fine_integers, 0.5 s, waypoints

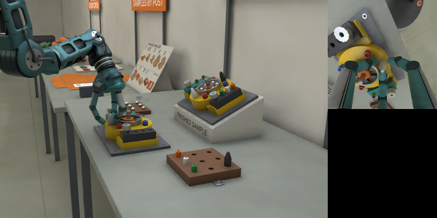R 399 -74 70, 0 0 -100, 18 98 0, 30, tips 0 -23 153, 20 12 152, -21 12 152. Base. Camera -462 -737 400, 84 46 -27, 48 -88 0
39878,-7407,6983,-2763,-31269,-6,3021,0,-2304,15257,2027,1170,15193,-2059,1189,15231,0,0,0

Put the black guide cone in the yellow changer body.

39761,-8402,10039,-2763,-31272,-6,3012,0,-2266,15222,2061,1144,15189,-2051,1238,15227,-17,1,0
